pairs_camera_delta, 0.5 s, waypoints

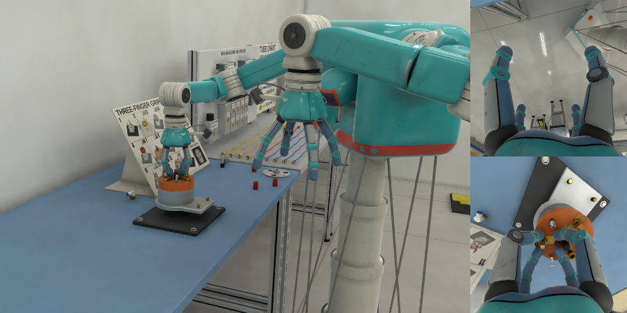R -165 41 1380, -1 97 22, -59 18 -79, 27, tips 0 -19 122, 19 0 122, 0 21 122, -22 0 122. L 109 9 859, -3 96 27, -22 -27 94, 126, tips 0 73 123, 73 0 123, 0 -73 123, -73 0 123. Base. Camera 536, 3 -96 -26

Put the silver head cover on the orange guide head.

R: position x=+0 y=-21 z=-6 grip=+6 thumb thumb_x=+0 thumb_y=-4 thumb_z=+1 index index_x=+5 index_y=+0 index_z=+2 middle middle_x=+0 middle_y=+2 middle_z=+1 ring ring_x=-1 ring_y=+0 ring_z=+1 | L: position x=+0 y=+0 z=+0 | base forward=+0 left=+0 turn_left=+0.0
